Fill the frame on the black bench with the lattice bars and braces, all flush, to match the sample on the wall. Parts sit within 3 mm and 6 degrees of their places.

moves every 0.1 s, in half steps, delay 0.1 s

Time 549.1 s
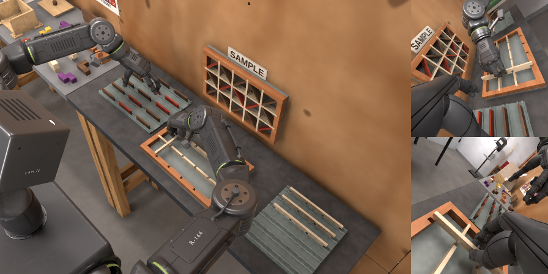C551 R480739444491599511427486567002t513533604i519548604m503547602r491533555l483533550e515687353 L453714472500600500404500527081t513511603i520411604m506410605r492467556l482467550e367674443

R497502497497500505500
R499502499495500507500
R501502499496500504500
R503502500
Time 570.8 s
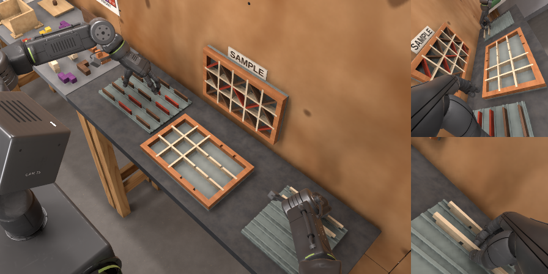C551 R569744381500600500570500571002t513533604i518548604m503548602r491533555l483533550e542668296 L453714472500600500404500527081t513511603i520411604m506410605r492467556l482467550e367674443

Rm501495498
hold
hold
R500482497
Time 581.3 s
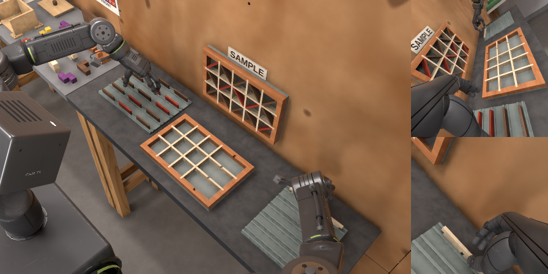C551 R572736389500600500563500577016t512525604i519554605m505554605r491533555l483533550e542665302 L453714472500600500404500527081t513511603i520411604m506410605r492467556l482467550e367674443

R522520486
R509510492
hold
hold
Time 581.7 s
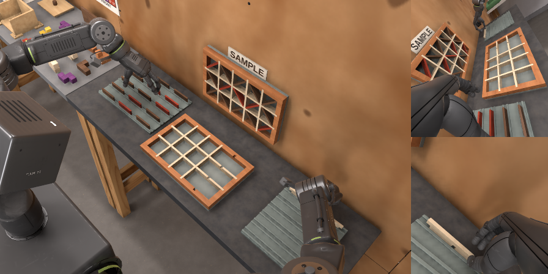C551 R576739387500600500570500571016t512525604i519554605m505554605r491533555l483533550e542666303 L453714472500600500404500527081t513511603i520411604m506410605r492467556l482467550e367674443

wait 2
R497510497
R495518494501500501500
R495526494
R496524496
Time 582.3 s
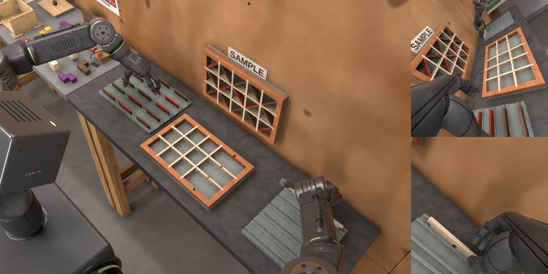C551 R576740387500600500570500571016t512525604i519554605m505554605r491533555l483533550e542667303 L453714472500600500404500527081t513511603i520411604m506410605r492467556l482467550e367674443

R497516497
R497508497
hold
hold
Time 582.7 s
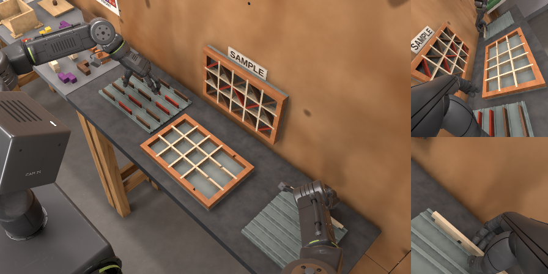C551 R576743387499600500570500571016t512525604i519554605m505554605r491533555l483533550e542668303 L453714472500600500404500527081t513511603i520411604m506410605r492467556l482467550e367674443

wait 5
Rt501507500i499496500m499494498
hold
R500498497t501507499i499495499m499494498
Rt501509498i499494498m499495498
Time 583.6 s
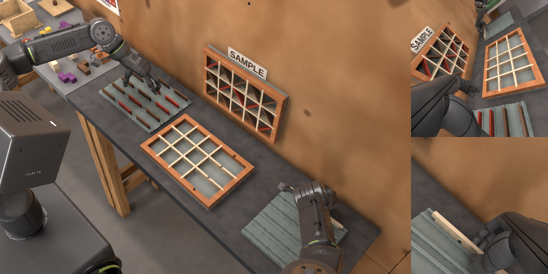C551 R575743387500600500570500571006t513531604i519550605m505549603r491533555l483533550e542669303 L453714472500600500404500527081t513511603i520411604m506410605r492467556l482467550e367674443

Rt501510497i499494498m499495497
Rt501510497m499495497
Rt501511496i499494498m500495497
Rt501512496m500495497
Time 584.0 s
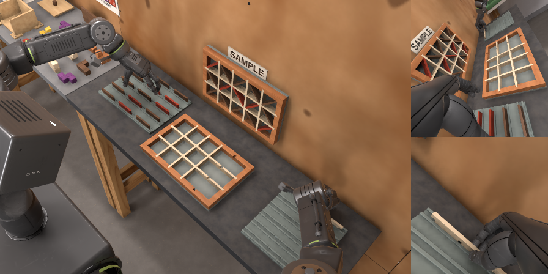C551 R576743387500600500570500571002t513533604i518548604m503547602r491533555l483533550e542669303 L453714472500600500404500527081t513511603i520411604m506410605r492467556l482467550e367674443

hold
Ri500494498
hold
hold
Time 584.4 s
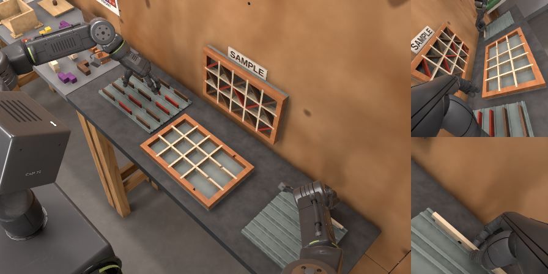C551 R576743387500600500570500571002t513533604i518548604m502547602r491533555l483533550e542669303 L453714472500600500404500527081t513511603i520411604m506410605r492467556l482467550e367674443

R499482499
R496466498
R484444503501492499500
R470432508503482500500
R451438517503468500500e498470491
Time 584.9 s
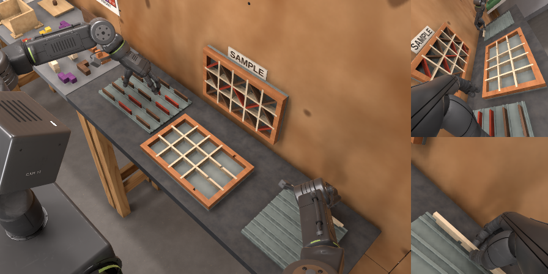C551 R575739387500600500570500572002t513533604i518548604m503547602r491533555l483533550e542667301 L453714472500600500404500527081t513511603i520411604m506410605r492467556l482467550e367674443

R438454523504460502500
R432474526504454502500
R431484527505452503500
R431494527505452503500
